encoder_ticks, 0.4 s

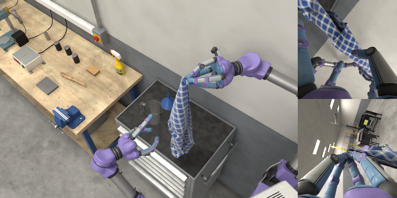R joints 19 142 99 32 56 -60, 520 -255 765, 60 80 5, -39 35 -85, 0, tips 0 -9 181, 13 2 182, 1 10 184, -12 -2 181. L joints 68 -10 66 -144 136 -4, 614 -87 456, -33 -93 -17, 95 -32 -6, 39, tips 0 30 179, 146 0 157, 0 -29 179, -144 0 159. Camera 166 390 1640, 40 -43 -81, -80 -60 -7
2265,3665,3177,2409,2680,1368,0,0,-9,181,13,2,182,1,10,184,-12,-2,181,2823,1937,2794,411,3595,1999,39,0,30,179,146,0,157,0,-29,179,-144,0,159

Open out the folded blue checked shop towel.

2258,3668,3183,2427,2675,1543,0,0,9,171,-11,0,167,0,-16,169,10,0,167,2879,1934,2787,423,3567,2055,40,0,30,179,146,0,157,0,-30,179,-147,0,157
